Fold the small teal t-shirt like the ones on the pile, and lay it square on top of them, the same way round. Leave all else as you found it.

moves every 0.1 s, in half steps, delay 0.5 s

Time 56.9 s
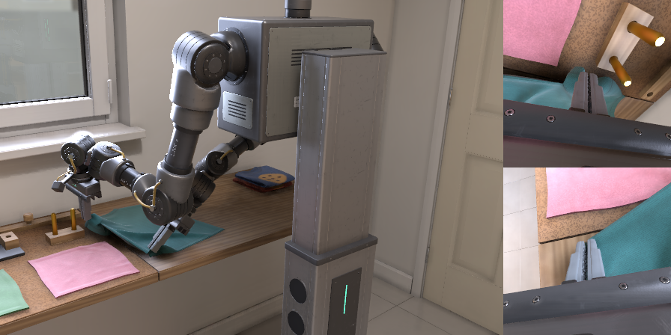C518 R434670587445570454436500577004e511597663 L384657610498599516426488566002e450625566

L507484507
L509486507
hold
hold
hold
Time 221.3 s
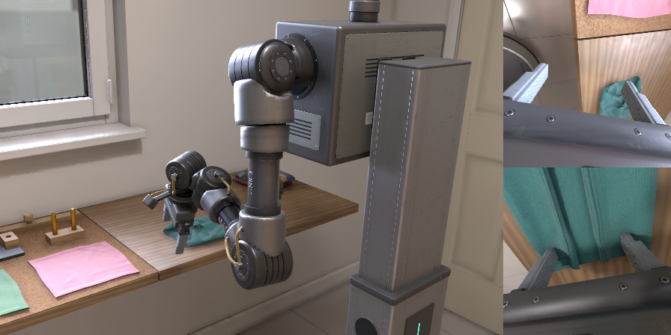C518 R515673663500600500441500580092e562566672 L452649566479593531462463585107e508628495

R509502507
R513502511
R513502513
R516502514
R516502514
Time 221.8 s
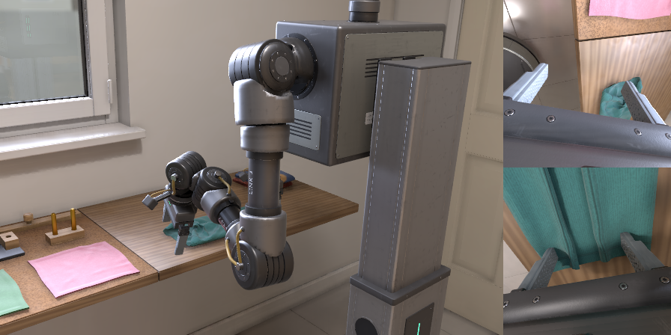C518 R515673663500600500441500580092e562566672 L452649566479593531462463585107e508627495

R518502516
R518502516
R518502516
R518502518
R520502518
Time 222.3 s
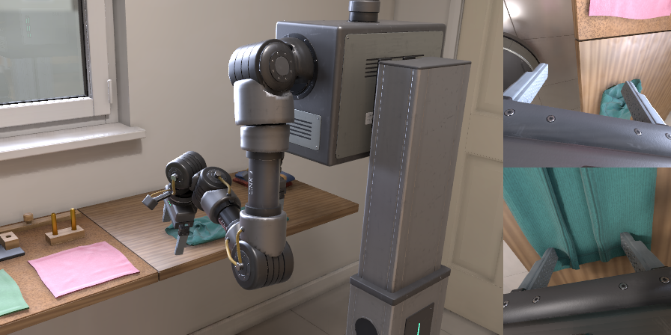C518 R518673665500600500440500580092e565566673 L452649566479593531462463585107e508627495

R522502518
R522502520
R522502522
R524502522
R524502522
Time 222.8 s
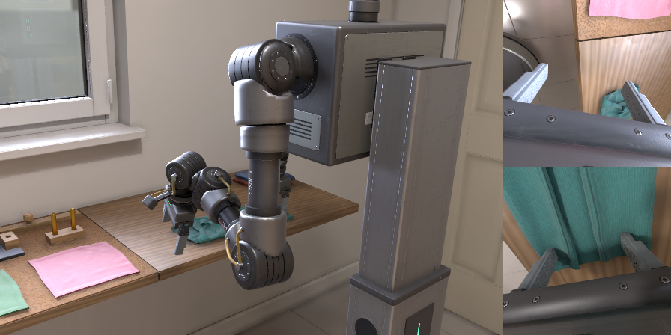C518 R522673669500600500440500580092e569565676 L452649566479593531462463585107e508628495

R526502521
R524502522
R525502524
R525502524
R527502523
